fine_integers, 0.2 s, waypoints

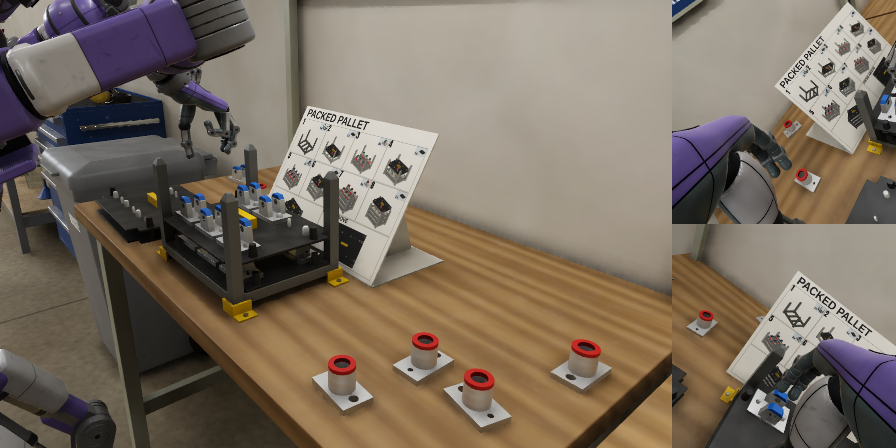R 401 93 218, 1 0 -100, 98 19 1, 59, tips 15 10 124, 24 83 126, 7 83 126, -10 40 66. L 398 367 310, 0 0 -100, -96 30 0, 53, tips 15 -13 125, 24 -81 125, 7 -81 125, -10 -40 66. Base. Camera 173 -929 451, 42 83 -36, 90 -45 0
40064,9271,21800,19955,24191,36,5851,1514,961,12440,2388,8327,12562,695,8298,12585,-981,4039,6581,39770,36704,30966,-18643,25269,-39,5265,1476,-1318,12452,2415,-8067,12542,683,-8098,12540,-983,-4006,6587,0,0,0

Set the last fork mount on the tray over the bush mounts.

40248,9509,21694,19952,24191,-24,5821,1523,966,12441,2384,8301,12562,692,8308,12583,-980,4022,6516,39974,36967,30801,-18665,25302,-54,5247,1484,-1247,12453,2417,-8057,12542,681,-8087,12540,-981,-4006,6598,2698,2307,743
